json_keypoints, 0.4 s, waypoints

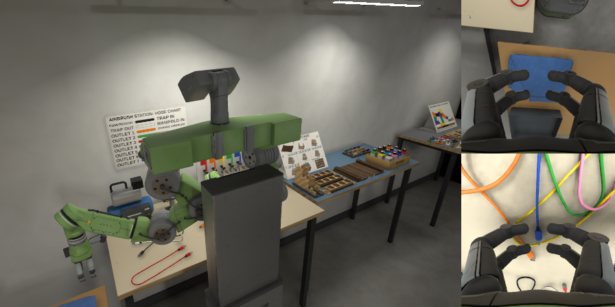R 430 -138 42, 0 0 -100, -100 -2 0, 25, tips 19 -20 131, 18 21 131, -18 21 131, -18 -20 131. L 182 501 192, 0 0 -100, -100 -7 0, 26, tips 18 21 131, 18 -21 131, -18 -21 130, -18 21 131. Base. Camera -754 381 982, 81 -43 -39, -48 -88 -3
{"right": {"points": [430.1, -138.4, 162.0, 452.8, -137.8, 42.0, 407.8, -138.6, 41.9], "thumb": [18.8, -20.4, 130.7], "index": [18.4, 20.5, 130.5], "middle": [-18.4, 21.0, 130.6], "ring": [-18.4, -20.1, 130.6]}, "left": {"points": [182.4, 500.5, 312.4, 159.7, 499.3, 192.4, 205.2, 502.5, 192.4], "thumb": [18.3, 20.9, 130.5], "index": [18.4, -20.7, 130.5], "middle": [-18.4, -20.7, 130.4], "ring": [-18.4, 20.8, 130.5]}, "base": [0.0, 0.0, 0.000]}

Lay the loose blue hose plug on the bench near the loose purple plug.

{"right": {"points": [428.8, -135.8, 126.3, 451.0, -134.3, 6.2, 406.0, -137.3, 6.3], "index": [18.4, 20.5, 130.6], "middle": [-18.4, 20.8, 130.5], "ring": [-18.4, -20.6, 130.7]}, "left": {"points": [182.6, 500.1, 312.5, 159.9, 498.8, 192.5, 205.5, 502.0, 192.5], "thumb": [18.3, 21.7, 131.0], "index": [18.4, -21.4, 131.2], "middle": [-18.4, -21.0, 130.2], "ring": [-18.4, 21.0, 130.4]}, "base": [0.1, 0.0, 0.000]}
